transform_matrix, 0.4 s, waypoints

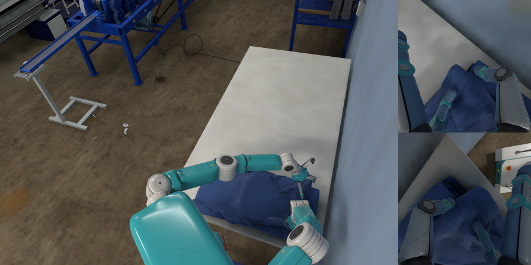R 510 -69 89, 8 -1 -100, -60 80 -5, 45, tips 0 -29 124, 92 0 112, 0 29 123, -96 0 109. L 724 90 107, 50 -25 -83, 40 -78 48, 45, tips 0 29 123, 96 0 108, 0 -29 123, -95 0 110. Base. Camera -40 -422 1425, 27 62 -74, 86 -50 -11
right matrix: -0.799 -0.596 0.077 0.510 -0.598 0.801 -0.007 -0.069 -0.058 -0.051 -0.997 0.089; gripper: 0.045; thumb: 0.000 -0.029 0.124; index: 0.092 0.000 0.112; middle: 0.000 0.029 0.123; ring: -0.096 0.000 0.109
left matrix: 0.763 0.403 0.505 0.724 0.577 -0.777 -0.252 0.090 0.290 0.484 -0.826 0.107; gripper: 0.045; thumb: 0.000 0.029 0.123; index: 0.096 0.000 0.108; middle: 0.000 -0.029 0.123; ring: -0.095 0.000 0.110
base: 0.000 0.000 0.000

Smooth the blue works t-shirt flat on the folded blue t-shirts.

right matrix: -0.799 -0.596 0.077 0.510 -0.598 0.801 -0.007 -0.068 -0.058 -0.051 -0.997 0.108; thumb: 0.000 -0.030 0.124; index: 0.095 0.000 0.109; middle: 0.000 0.030 0.123
left matrix: 0.763 0.403 0.505 0.718 0.577 -0.777 -0.252 0.093 0.290 0.484 -0.826 0.123; gripper: 0.046; middle: 0.000 -0.030 0.124; ring: -0.098 0.000 0.108
base: 0.000 0.000 -0.001
